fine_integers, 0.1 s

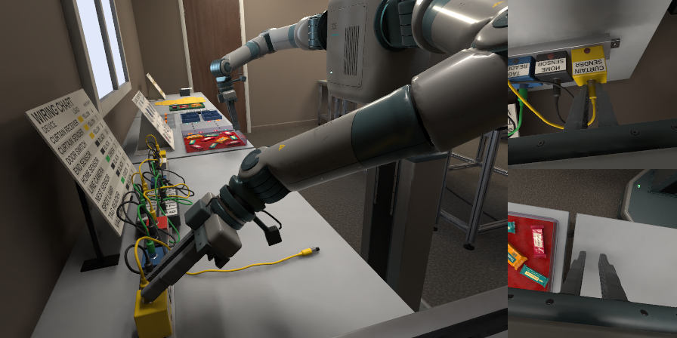R 363 -495 128, -17 0 -99, 0 100 0, 24. L 698 416 102, 77 -1 -63, 0 100 -1, 13. Base. Camera 623 841 447, -22 -90 -36, -96 26 -6
36293,-49546,12848,66,-29697,8,2449,69798,41552,10199,-57,22570,-158,1334,0,0,0

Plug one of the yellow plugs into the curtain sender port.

36314,-49574,12831,71,-29699,-12,2449,69902,41529,10302,-55,22580,-154,2334,-27,-18,3
